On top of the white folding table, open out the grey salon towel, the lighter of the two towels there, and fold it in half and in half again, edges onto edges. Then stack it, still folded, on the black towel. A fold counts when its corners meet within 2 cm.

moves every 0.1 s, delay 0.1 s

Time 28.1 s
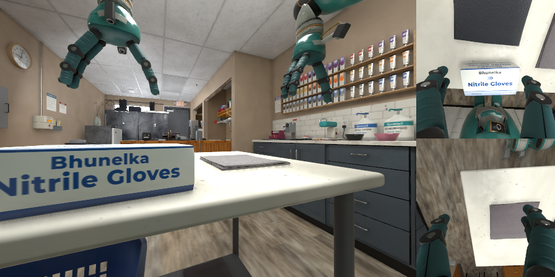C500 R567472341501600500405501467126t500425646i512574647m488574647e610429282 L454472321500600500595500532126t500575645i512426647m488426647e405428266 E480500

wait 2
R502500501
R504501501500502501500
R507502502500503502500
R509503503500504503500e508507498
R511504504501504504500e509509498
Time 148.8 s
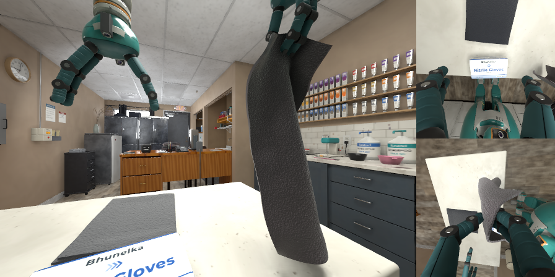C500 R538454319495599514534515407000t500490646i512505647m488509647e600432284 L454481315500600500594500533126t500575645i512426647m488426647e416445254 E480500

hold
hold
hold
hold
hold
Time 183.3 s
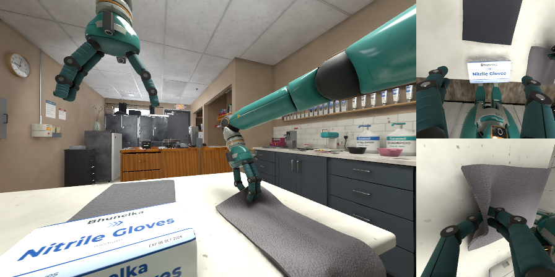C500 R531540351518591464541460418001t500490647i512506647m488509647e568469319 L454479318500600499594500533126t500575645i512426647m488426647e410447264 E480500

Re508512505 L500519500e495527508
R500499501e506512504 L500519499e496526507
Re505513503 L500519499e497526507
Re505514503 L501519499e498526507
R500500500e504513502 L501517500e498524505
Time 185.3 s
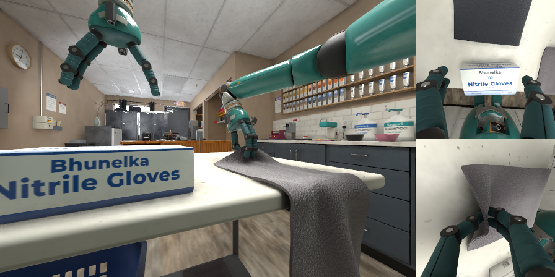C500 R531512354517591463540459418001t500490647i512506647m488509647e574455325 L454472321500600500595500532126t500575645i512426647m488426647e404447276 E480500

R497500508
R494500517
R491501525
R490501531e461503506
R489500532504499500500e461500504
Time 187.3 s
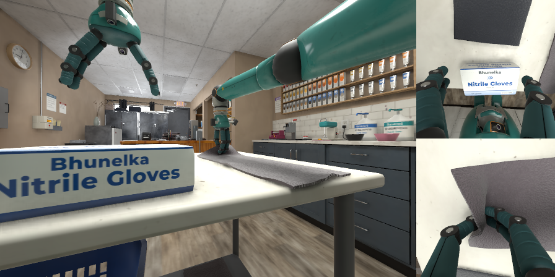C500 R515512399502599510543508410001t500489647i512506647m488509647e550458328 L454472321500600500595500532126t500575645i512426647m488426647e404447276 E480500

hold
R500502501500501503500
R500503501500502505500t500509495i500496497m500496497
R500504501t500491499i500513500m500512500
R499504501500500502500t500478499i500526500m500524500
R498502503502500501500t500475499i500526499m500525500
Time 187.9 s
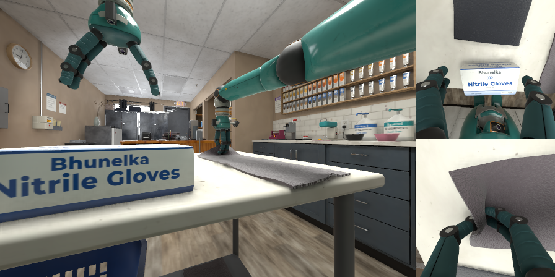C500 R515513400497599510541510409003t500489646i512508647m488510646e552458328 L454472321500600500595500532126t500575645i512426647m488426647e404447276 E480500

R498500506503500501500t500482500i500519500m500517500
R497499509504500502500t500493500
R495499511506500502500m500502500
R493499513508500502500i500501500
R493498515508500503500
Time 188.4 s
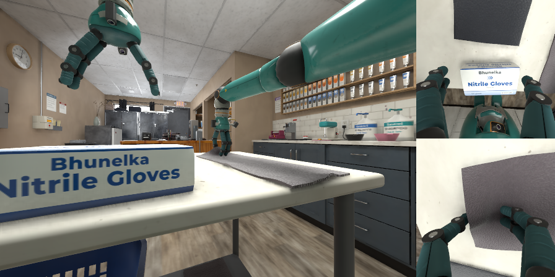C500 R514513403494598516541517410052t500465646i512534647m488534647e552459328 L454472321500600500595500532126t500575645i512426647m488426647e404447276 E480500

R493498516509500503500
R493496516509500503500
R494489514508500503500
R495482510507500503500
R498477502505500502500
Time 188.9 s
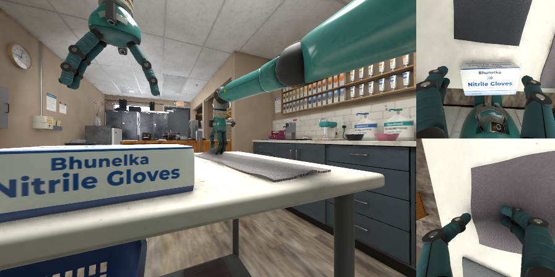C500 R510510412489594531539533414052t500465646i512534647m488534647e552459328 L454472321500600500595500532126t500575645i512426647m488426647e404447276 E480500

R503474494501500500500
R509473485497500499500
R512473477494500498500
R517477468492500497500
R520483461490500497500
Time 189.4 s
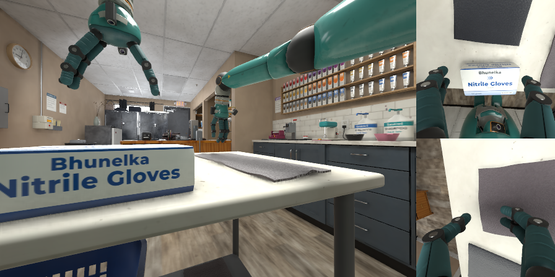C500 R512496407489594531539533414052t500465646i512534647m488534647e558450326 L454472321500600500595500532126t500575645i512426647m488426647e405447276 E480500

R522487459489500496500
R523488458489500496500
R523489457489500496500
R522489458489500497500
R519491464491500497500
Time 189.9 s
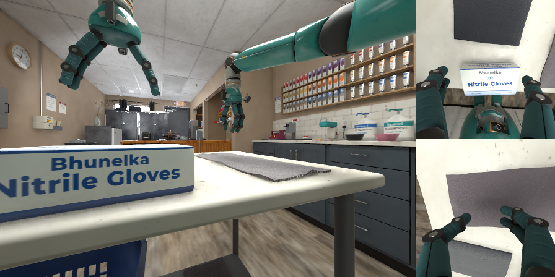C500 R524489384496599513541514410052t500465646i512534647m488534647e575444321 L454472321500600500595500532126t500575645i512426647m488426647e405447276 E480500

R515493472492500497500
R510495479494500498500
R507497486496500499500
R504498493
hold
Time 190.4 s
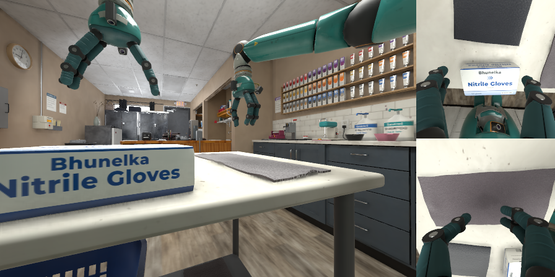C500 R532486369500600502541502409052t500465646i512534647m488534647e584442317 L454472321500600500595500532126t500575645i512426647m488426647e404447276 E480500

R499500499499500500500
hold
R501501499
R504505490
R507510480e519499491
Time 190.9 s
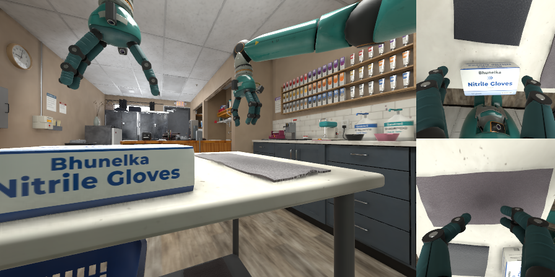C500 R532485368500600500541500409052t500465646i512534647m488534647e584442317 L454472321500600500595500532126t500575645i512426647m488426647e405447276 E480500

R510515470500499500500
R513518463
R514520461
R514519461500500500500
R514519460500499500500
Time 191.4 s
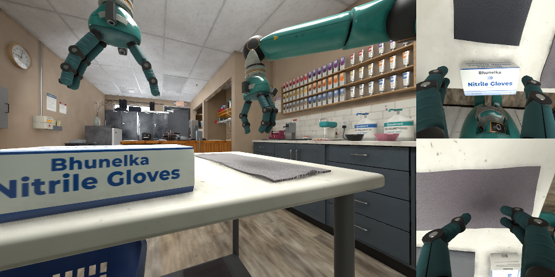C500 R537494351500600501542501409052t500465646i512534647m488534647e599444310 L454472321500600500595500532126t500575645i512426647m488426647e404447276 E480500

R513520461
R513522463
R512523465
R509522472
R507520481
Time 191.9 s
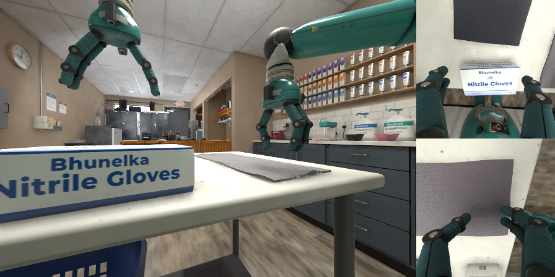C500 R544506330500600501542501409052t500465646i512534647m488534647e612448300 L454472321500600500595500532126t500575645i512426647m488426647e404447276 E480500

R505516488500500500500
R503512492
R501507495
hold
hold
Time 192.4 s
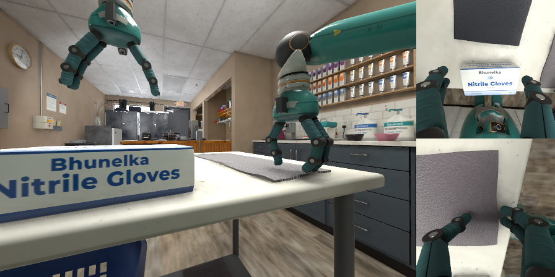C500 R547513323500600501542501409052t500465646i512534647m488534647e616450296 L454472321500600500595500532126t500575645i512426647m488426647e404447276 E480500

hold
R500501500
R500503501
R500505501
R500505501
R500505500
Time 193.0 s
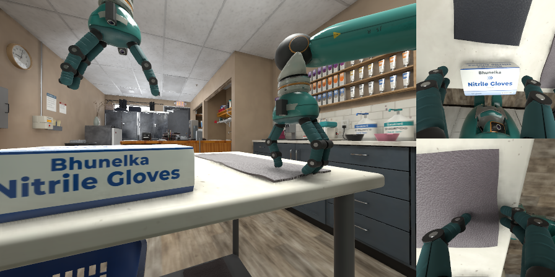C500 R547515323500600501542501409052t500465646i512534647m488534647e616451297 L454472321500600500595500532126t500575645i512426647m488426647e404447276 E480500

R500505500500499501500
R500505500
R500500500500500500500
hold
hold
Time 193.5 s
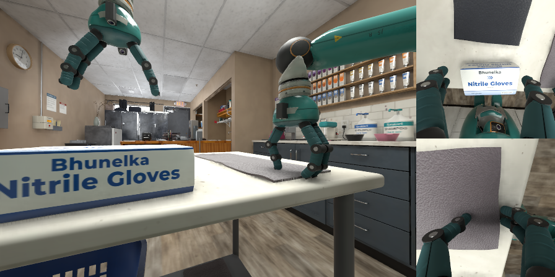C500 R547516324499600502543502410052t500465646i512534647m488534647e616451296 L454472321500600500595500532126t500575645i512426647m488426647e404447276 E480500

Rt500499500
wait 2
Rt500504500i500495500m500496500
Rt500505500m500495500
R499501502t500505500i500495500m500495500
R498501503t500505500i500494500m500495500
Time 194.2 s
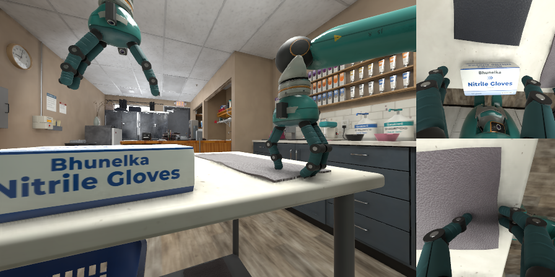C500 R546516324499600501543502410046t500468646i512530647m488531647e616451296 L454472321500600500595500532126t500575645i512426647m488426647e404447276 E480500

R498501503t500505500i500494500m500495500
R499502503t500505500i500494500m500495500
R499501503t500505500i500494500m500495500
R499501502t500505500i500494500m500495500
R499502502t500505500i500494500m500495500
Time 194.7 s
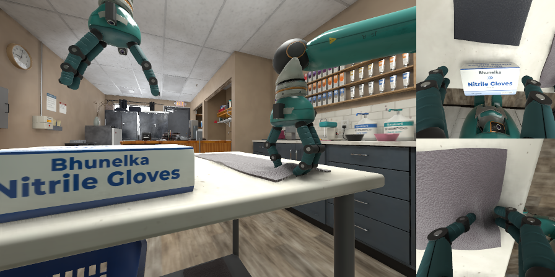C500 R546516325499600502543502410032t500474645i512522647m488524647e615451298 L454472321500600500595500532126t500575645i512426647m488426647e404447276 E480500

R498502503t500505500i500494500m500495500
R498501503t500505500i500494500m500495500
R499501502t500505500i500494500m500495500
R499501502t500505500i500494500m500495500
R499502503t500505500i500494500m500495500
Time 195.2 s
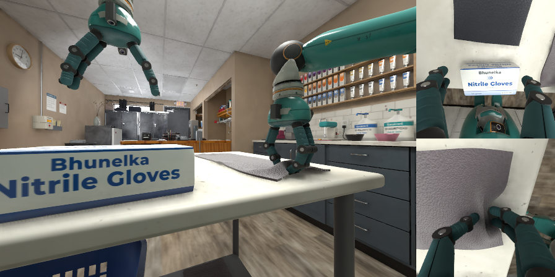C500 R545516327499600502543502410017t500481645i512514647m488517647e614451299 L454472321500600500595500532126t500575645i512426647m488426647e404447276 E480500

R499502503t500505500i500494499m500495500
R499501502t500504500i500494499m500495500
R499501502t500504501i500494500m500495500
Rt500504500i500495500m500494500
Rt500505500i500494500m500494500
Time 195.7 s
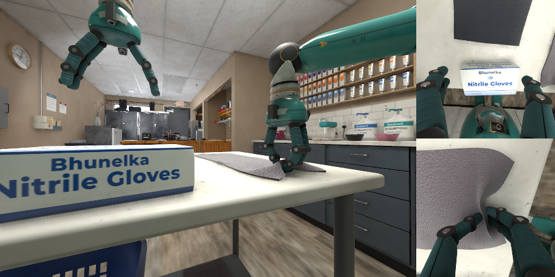C500 R544516328499600502543502410005t500487646i512508647m488510647e613451300 L454472321500600500595500532126t500575645i512426647m488426647e404447276 E480500

Rt500501500i500492499m500494500
Rm500493499
R501502499t500501499i500497498m500492499
R504499491t500510496i500491495m500493496
R509496481t500522490i500482491m500485492
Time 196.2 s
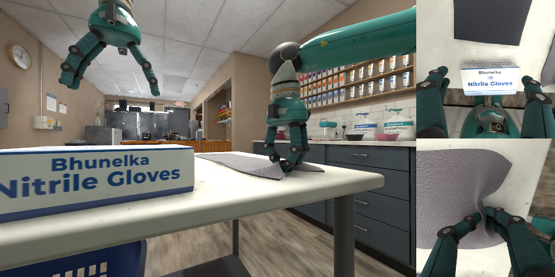C500 R544515328499600502543502410004t500485647i512506648m488505648e613451300 L454472321500600500595500532126t500575645i512426647m488426647e404447276 E480500

R514492470498500499500t500533481i500474485m500477486
R517489464497500498500t500534479i500472483m500475485
R517488464495500497500
R514486470494501497500
R506479487498501499500i500472484
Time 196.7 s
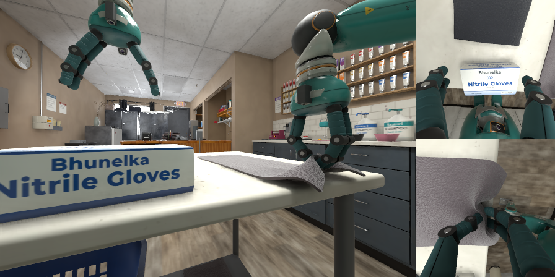C500 R552510311502600496543496410000t500488646i512505647m488504646e621451290 L454472321500600500595500532126t500575645i512426647m488426647e404447276 E480500

R498473504504500502500
R490473520504500502500
R486477531
R483483537
R482487538e476491526
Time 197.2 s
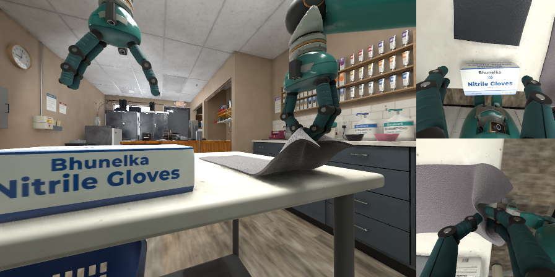C500 R549497319501600499542499409000t500488646i512505648m488504646e618449292 L454472321500600500595500532126t500575645i512426647m488426647e404447276 E480500

R482491538e477491523
R481494539
R481499540
R482503540500501501500
R483508539
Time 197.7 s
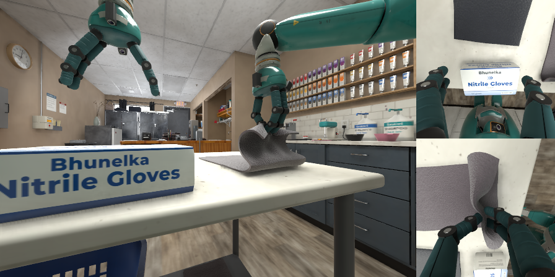C500 R539494340501600499542498409000t500488646i512505648m488504646e605446306 L454472321500600500595500532126t500575645i512426647m488426647e405447276 E480500

R483513537
R483517536e474503518
R483520536e473504517
R483520536m500477487
R484520534
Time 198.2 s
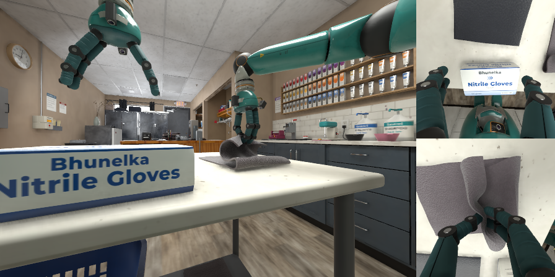C500 R530502361500600498541498409000t500488645i512505648m488503646e590448317 L454472321500600500595500532126t500575645i512426647m488426647e405447276 E480500

R486517529t500532480
R489514523
R493510517
R495507512
R497504506
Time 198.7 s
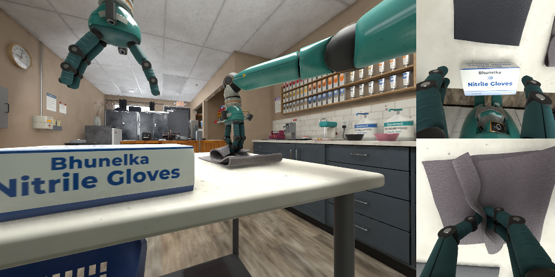C500 R524510374500600499541499409000t500488645i512505648m488503646e578452323 L454472321500600500595500532126t500575645i512426647m488426647e405447276 E480500

hold
hold
hold
hold
R500493502
R499486504
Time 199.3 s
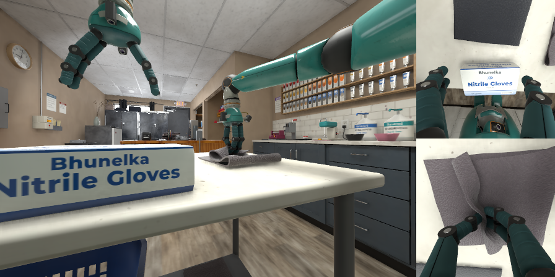C500 R523510375500600499541499409000t500488645i512505648m488503646e577453324 L454472321500600500595500532126t500575645i512426647m488426647e405447276 E480500

R498482507501501500500
R498480510
R498480514
R497484516
R496492516500500500500
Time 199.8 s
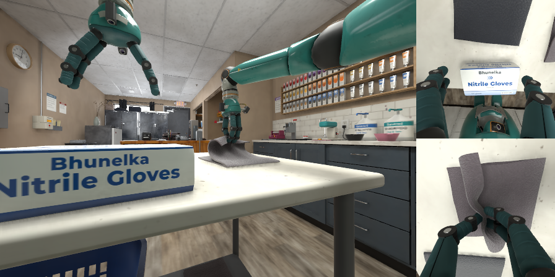C500 R523500381500600500540500409000t500488645i512505648m488503646e571450325 L454472321500600500595500532126t500575645i512426647m488426647e405447276 E480500

R496501514
R498513509
R500520504
R501520501
R501517499
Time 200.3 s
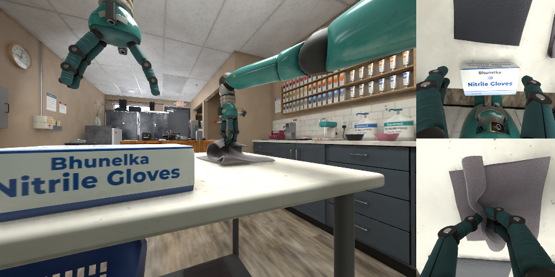C500 R521505386500600500541500409000t500488645i512505648m488503646e565453326 L454472321500600500595500532126t500575645i512426647m488426647e405447276 E480500

R501512498
R501509498
hold
hold
hold
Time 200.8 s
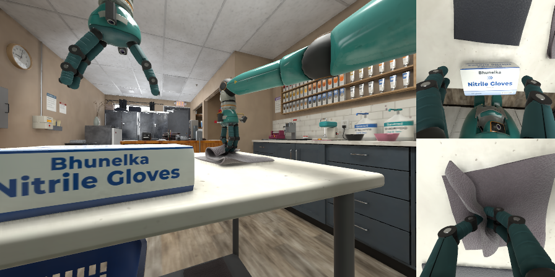C500 R522509385500600500541500409000t500488645i512505648m488503645e567455327 L454472321500600500595500532126t500575645i512426647m488426647e404447276 E480500

hold
hold
R500502500500497500500t500531482i500474485m500480489
R500504500499495501500t500510497i500496498m500501501
R500504501t500467507i500540506m500542508
R499504501500499500500t500442502i500558502m500559504
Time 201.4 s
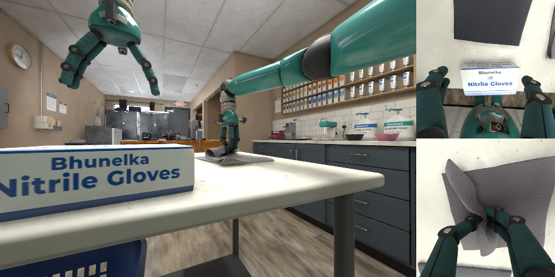C500 R522510385499600500544500410002t500487646i512506648m488506647e567456327 L454472321500600500595500532126t500575645i512426647m488426647e405447276 E480500

R497503503t500441498i500557499m500565496
R496501505t500465494i500541493m500541493
R495500508t500483494i500521494m500519494
R493500510t500493498
R491500512501500500500
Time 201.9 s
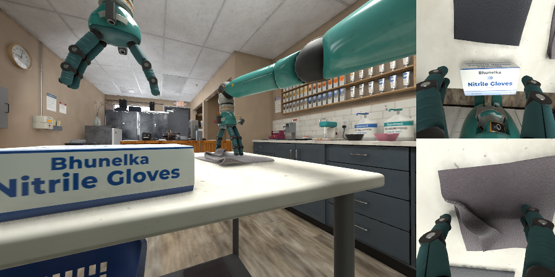C500 R520511388500600500545500411126t500426646i512572648m488573647e563457328 L454472321500600500595500532126t500575645i512426647m488426647e404447276 E480500

R490500513502500501500t500500499m500501500
R490499513503500501500t500501500
R491497513504500501500
R492491512505500502500
R494485509505500502500
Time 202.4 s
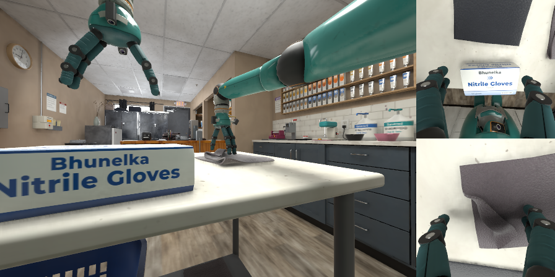C500 R514510396498600505545505411126t500425645i512574647m488574647e553459328 L454472321500600500595500532126t500575645i512426647m488426647e405447276 E480500

R497479503504500501500
R501475497
R505473489500500500500
R508474480499500500500
R511482471497500499500e532482494
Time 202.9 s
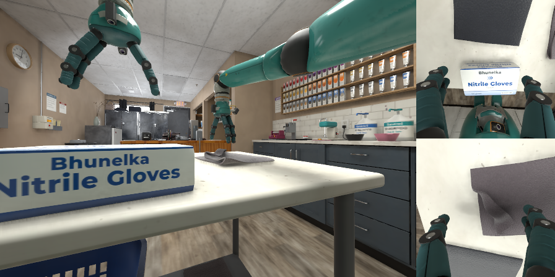C500 R515498394497600509545509411126t500425645i512574647m488574647e554453327 L454472321500600500595500532126t500575645i512426647m488426647e405447276 E480500

R512490465495500498500
R511496466495500498500
R509499472495500499500
R507500480496500499500
R504500486
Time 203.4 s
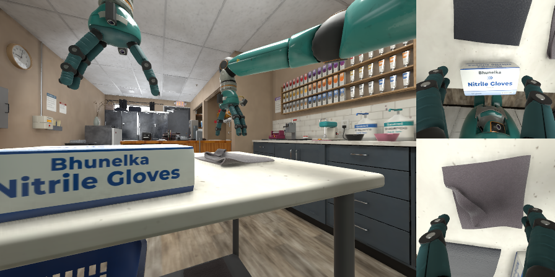C500 R520494377499600501545502411126t500425645i512574647m488574647e571447324 L454472321500600500595500532126t500575645i512426647m488426647e404447276 E480500

R502500492
R501500497499500500500
R500500500
hold
hold
